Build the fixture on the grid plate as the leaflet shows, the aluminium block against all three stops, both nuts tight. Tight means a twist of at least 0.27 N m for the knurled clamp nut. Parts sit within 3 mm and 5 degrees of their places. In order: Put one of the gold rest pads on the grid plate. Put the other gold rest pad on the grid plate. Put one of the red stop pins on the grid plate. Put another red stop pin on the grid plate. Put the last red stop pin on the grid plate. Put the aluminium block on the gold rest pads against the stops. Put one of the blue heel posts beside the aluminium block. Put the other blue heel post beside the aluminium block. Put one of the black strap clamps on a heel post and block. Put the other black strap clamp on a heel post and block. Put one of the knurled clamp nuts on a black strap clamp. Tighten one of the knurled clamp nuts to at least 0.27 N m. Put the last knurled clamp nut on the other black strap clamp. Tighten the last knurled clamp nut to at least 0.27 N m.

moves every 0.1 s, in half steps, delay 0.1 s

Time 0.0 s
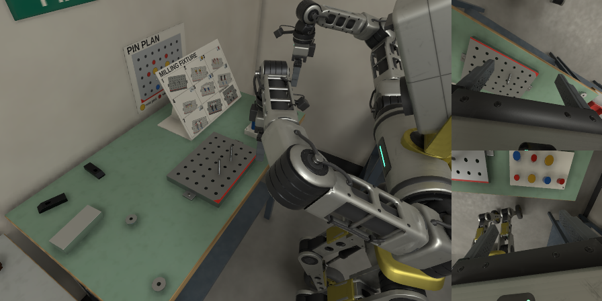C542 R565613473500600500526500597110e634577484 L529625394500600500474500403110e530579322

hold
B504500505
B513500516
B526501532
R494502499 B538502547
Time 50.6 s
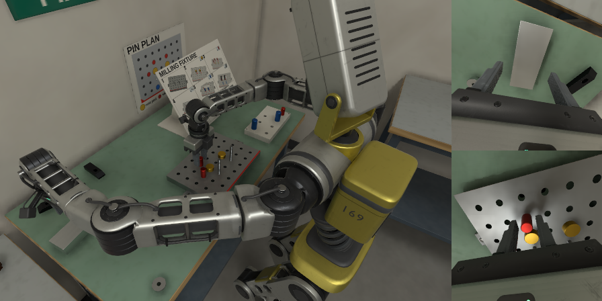C542 R481672424500600500554500584032e544613458 L395667360500600500411500545083e453608318

R519444516
R537450533500502500500
R555470552500508500500
R568486564498512498500e572486562
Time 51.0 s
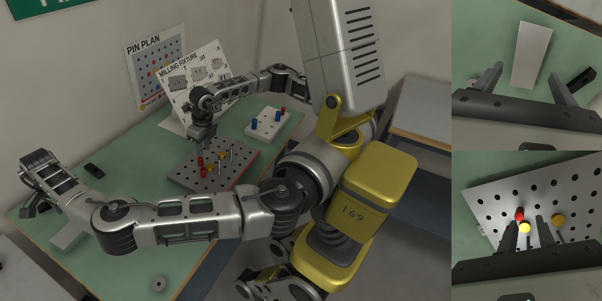C542 R487661430499600501555500583032e552607466 L394667360500600500411500545083e453608318

R576496570498514498505
R578502572500514498500
R576504572500514500500
R577504574500514500500
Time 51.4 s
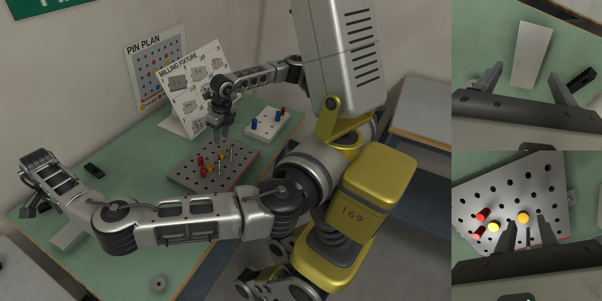C542 R501660443500600500563500578037e566606476 L394667360500600500411500545083e453609318

R579502574500514498500
R579502574500514498500
R577502574500516498500
R579502574500516498500
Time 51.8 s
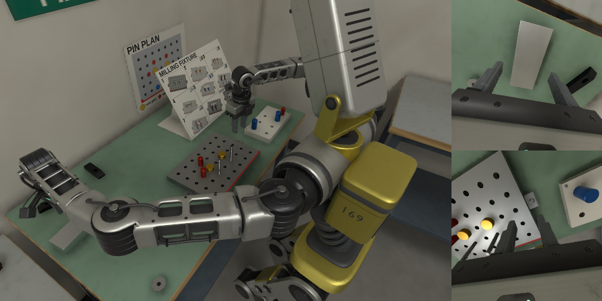C542 R519660459499600500571501571037e587607484 L394667360500600500411500545083e453609318

R579502574500514500500
R579502574502514500500e594498500
R579502574502514498500e588498495
R577504574500514498500e579496487
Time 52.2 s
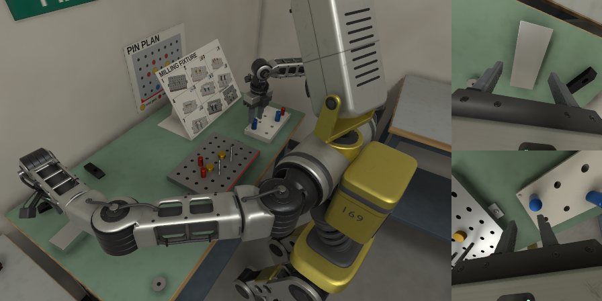C542 R536661475499600500578501562037e608607486 L395667360500600500411500545083e453608318

R575504574500514500500
R575502574500514500500
R579502574500516498500
R574504568500514498500
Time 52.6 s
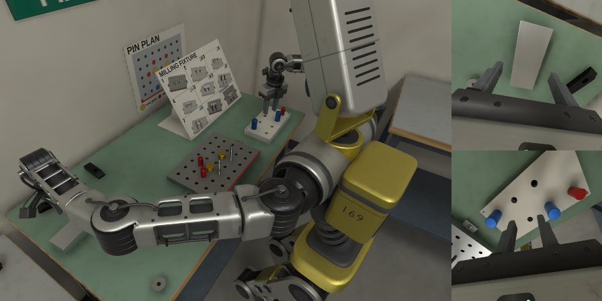C542 R553661491499600500585501553037e625607482 L395667360500600500411500545083e453608318

R568504562502510500500
R552504550502506500500
R533508531
R515508515
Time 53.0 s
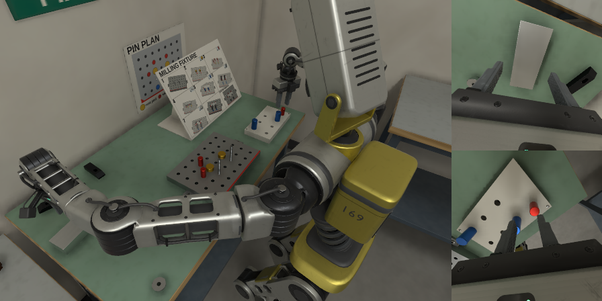C542 R568663506500600500589500546037e635608478 L395667360500600500411500545083e453608318

R506504505
R502502502500502500500
hold
hold
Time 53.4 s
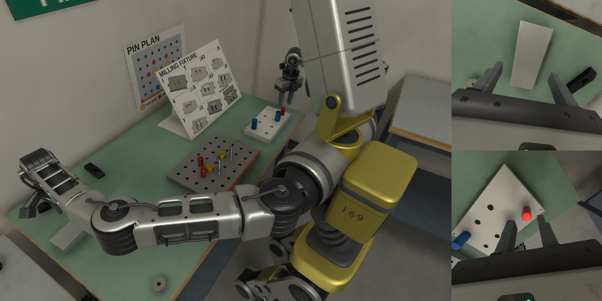C542 R570663507500600500589500546037e636608478 L395667360500600500411500545083e453608318

R498504500
R498514500
R498524500
R498532502
